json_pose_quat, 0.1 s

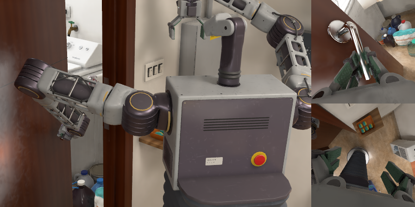R 508 15 535, 0 0 -100, 0 -100 0, 112. L 657 505 82, 82 28 -50, -1 -87 -49, 17. Camera -1156 426 923, 92 -16 -36, -16 -99 4
{"right": {"position": [0.508, 0.015, 0.535], "rotation": [0.001, 1.000, 0.000, -0.001], "gripper": 0.112}, "left": {"position": [0.657, 0.505, 0.082], "rotation": [0.224, -0.859, 0.121, -0.444], "gripper": 0.017}}

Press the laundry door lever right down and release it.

{"right": {"rotation": [0.000, 1.000, 0.000, 0.000]}, "left": {"position": [0.654, 0.508, 0.086], "rotation": [0.237, -0.875, 0.134, -0.401], "gripper": 0.008}}
